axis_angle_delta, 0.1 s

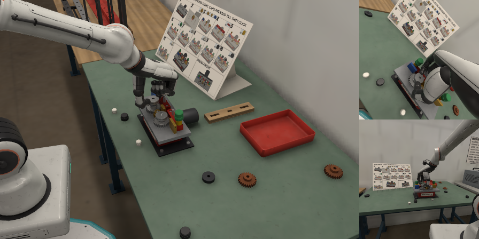R 474 202 99, 0 -4 -100, 83 56 -2, 15, tips 25 41 154, 25 91 155, 9 64 89, -14 61 79, -31 60 72. Base. Camera 358 -676 755, 17 75 -64, 98 -22 0

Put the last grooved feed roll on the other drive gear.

position: 0.0 0.0 -0.2; rotation: 0.25 -0.04 0.97 0.4; gripper: 0.0; thumb: 0.2 1.9 -0.8; index: 0.3 -1.7 -0.7; middle: 0.0 0.0 0.0; ring: -0.1 0.0 0.0; little: 0.1 0.0 0.0
base: 0.0 0.0 0.0
